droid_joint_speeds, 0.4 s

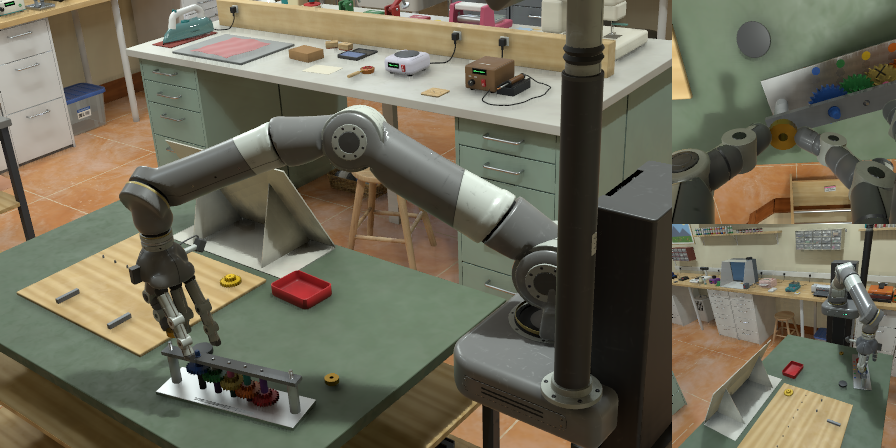R joints -19 53 16 59 -38 82 -164, 693 326 136, 1 0 -100, -100 10 -1, 20, tips 0 -24 175, 30 95 176, 0 20 178, -30 97 176. Torso joints 781. Base. Camera -591 1182 1042, 63 -65 -43, -74 -66 -8

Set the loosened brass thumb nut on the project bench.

[0.11, -0.37, -0.23, 0.60, 0.33, -0.33, 1.39, 0.97, 0.000, 0.000, 0.000, 0.000, 0.000, 0.000, 0.000, 0.000, 0.000, 0.000, 0.000, 0.000, 0.000, 0.000, 0.000, 0.000]
